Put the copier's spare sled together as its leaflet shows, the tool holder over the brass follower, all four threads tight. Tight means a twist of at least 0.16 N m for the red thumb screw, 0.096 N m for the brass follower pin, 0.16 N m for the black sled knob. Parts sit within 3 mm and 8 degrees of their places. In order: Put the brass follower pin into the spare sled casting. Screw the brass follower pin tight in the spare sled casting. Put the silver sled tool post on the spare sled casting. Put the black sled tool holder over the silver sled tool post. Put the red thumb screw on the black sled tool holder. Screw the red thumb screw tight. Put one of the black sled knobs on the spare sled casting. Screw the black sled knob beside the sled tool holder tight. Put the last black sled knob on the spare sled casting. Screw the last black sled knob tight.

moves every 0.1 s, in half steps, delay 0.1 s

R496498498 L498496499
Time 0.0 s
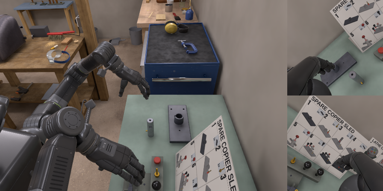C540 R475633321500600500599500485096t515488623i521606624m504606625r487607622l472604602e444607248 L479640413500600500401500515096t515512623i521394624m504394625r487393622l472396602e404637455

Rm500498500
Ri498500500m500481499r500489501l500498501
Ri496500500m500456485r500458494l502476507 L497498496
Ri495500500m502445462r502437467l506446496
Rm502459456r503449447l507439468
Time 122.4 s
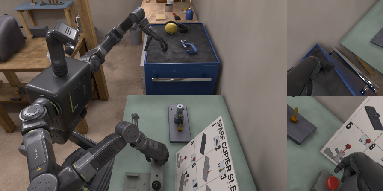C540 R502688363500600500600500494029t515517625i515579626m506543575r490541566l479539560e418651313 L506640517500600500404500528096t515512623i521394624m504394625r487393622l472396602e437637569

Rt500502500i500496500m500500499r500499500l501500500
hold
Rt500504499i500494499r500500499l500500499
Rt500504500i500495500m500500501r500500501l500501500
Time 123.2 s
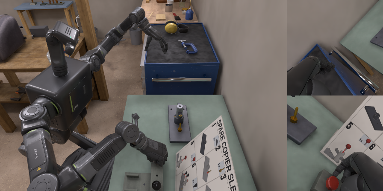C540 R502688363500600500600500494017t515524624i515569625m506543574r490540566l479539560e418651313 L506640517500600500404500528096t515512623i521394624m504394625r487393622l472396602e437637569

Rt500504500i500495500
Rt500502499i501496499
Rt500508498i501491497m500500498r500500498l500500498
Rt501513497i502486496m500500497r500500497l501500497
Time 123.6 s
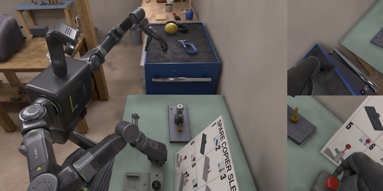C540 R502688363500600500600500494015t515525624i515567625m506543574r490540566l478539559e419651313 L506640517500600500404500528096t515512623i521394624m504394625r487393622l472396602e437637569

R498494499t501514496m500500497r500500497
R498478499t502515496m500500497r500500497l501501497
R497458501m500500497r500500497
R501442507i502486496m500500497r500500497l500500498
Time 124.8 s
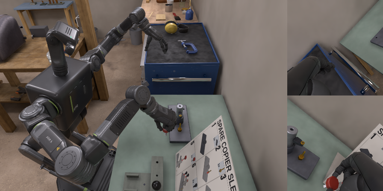C540 R515661389499600500600501494014t515527624i515566625m506544564r490541556l478541551e442636332 L506641517500600500404500528096t515512623i521394624m504394625r487393622l472396602e437637569

R543458590m500501499r499502499l500501499
R543462592
R544466593
R544474593
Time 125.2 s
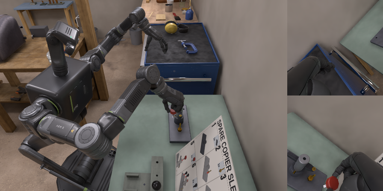C540 R524654408499600500600501494014t515527624i515566625m506545563r490543556l478542551e453629350 L506640517500600500404500528096t515512623i521394624m504394625r487393622l472396602e437637569

R542482589
R531500570
R519512546
R508512520
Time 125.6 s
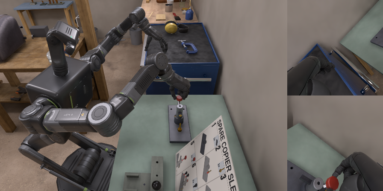C540 R532653423499600499600501494014t515527624i515566625m506545563r490543556l478542551e458627366 L506641518500600500404500528096t515512623i521394624m504394625r487393622l472396602e437637569

R502504505
hold
hold
hold
hold
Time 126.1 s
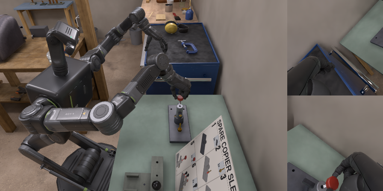C540 R532654424500600500600500494014t515527624i515566625m506545563r490543556l478542551e458627367 L506640517500600500404500528096t515512623i521394624m504394625r487393622l472396602e437637569

hold
R497502496
R499506497501500498500
R499510497
R498510499
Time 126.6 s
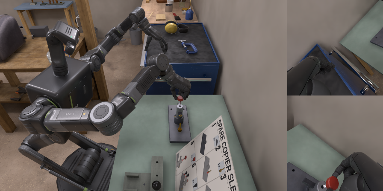C540 R532655424501600500600499494014t515527624i515566625m506545563r490543556l478542551e458628366 L506640517500600500404500528096t515512623i521394624m504394625r487393622l472396602e437637569

R496510498
R496508498
R496508498
R498508499
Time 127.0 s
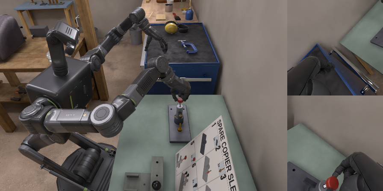C540 R532658424501600500600499494014t515527624i515566625m506545563r490543556l478542551e458629365 L506640517500600500404500528096t515512623i521394624m504394625r487393622l472396602e437637569

R498510499
R496510498
R496510498
R497508496
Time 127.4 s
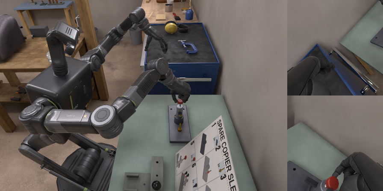C540 R532660424501600500600499494014t515527624i515566625m506545563r490543556l478542551e458631365 L506640517500600500404500528096t515512623i521394624m504394625r487393622l472396602e437637569

R498510499
R498510499
hold
R498498499
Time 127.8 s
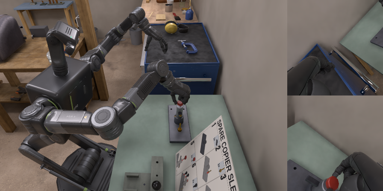C540 R532662424501600500600499494014t515527624i515566625m506545563r490543556l478542551e458632365 L506640517500600500404500528096t515512623i521394624m504394625r487393622l472396602e437637569

R496498498
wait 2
Rt503513497
hold
Rt501516496i502484496
Rt500506498i501494498m500500501r500500501l500500501
Rt500495500i500505500m500500502r500499502l500499502
Rt498495500i502504500m500500503r500499503
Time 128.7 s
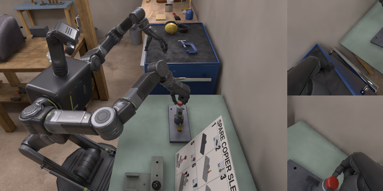C540 R532662424501600500600499494015t515526624i515567625m506545563r490543556l478542551e458632364 L506640517500600500404500528096t515512623i521394624m504394625r487393622l472396602e437637569

Rt492498500i508502500m500500503l501499502
Rt486503500i514497500r500500502
Rt484507500i515493500m500500502l501500501
Rt490509500i510492500r500500501l500500501
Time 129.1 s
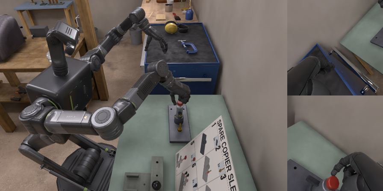C540 R532663424501600500600499494017t505525624i527568625m506545566r490542559l478541553e458632364 L506640517500600500404500528096t515512623i521394624m504394625r487393622l472396602e437637569

Rt500511500i501490499m500500502r500500501l500500501
Rt508514499i493486497
Rt511514498i491485495r500500501
Rt512508499i493489496
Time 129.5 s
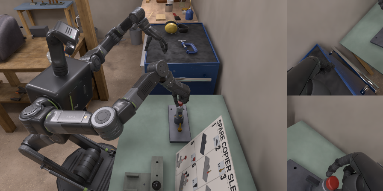C540 R532663424501600500600499494002t500535624i531559625m506545568r490542560l478541554e458632364 L506640517500600500404500528096t515512623i521394624m504394625r487393622l472396602e437637569

Rt513508499l501500501
Rt513508498i493490495
Rt513509497i492490495
Rt513510496i491489495m500500501r500500501
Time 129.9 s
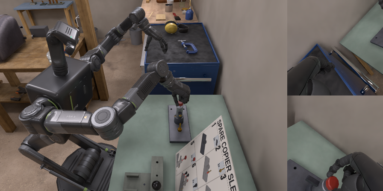C540 R532662424500600500600500494006t504532624i528561625m506545569r490542561l479541555e458632364 L506640517500600500404500528096t515512623i521394624m504394625r487393622l472396602e437637569

Rt513512496i492488495
Rt513514495i494486495
Ri496486495
Rt509516495
